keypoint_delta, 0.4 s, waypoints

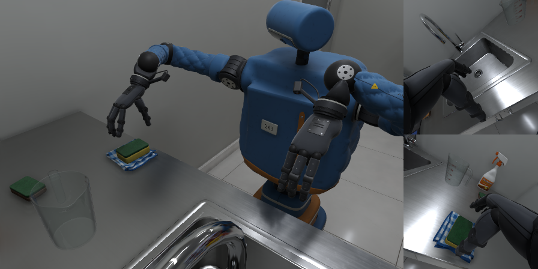R -227 456 824, 6 98 -19, -70 -9 -71, 96, tips 17 -13 121, 29 105 124, 6 107 125, -18 107 121. L 209 397 502, 0 100 0, 63 0 78, 96, tips 17 13 122, 29 -106 123, 6 -107 125, -18 -107 121. Camera 563, 0 51 86, 100 1 0

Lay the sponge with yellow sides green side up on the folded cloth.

R524468558501500501501501501t500500500i500501500m500500500r500501500 L500500500500500500500500500
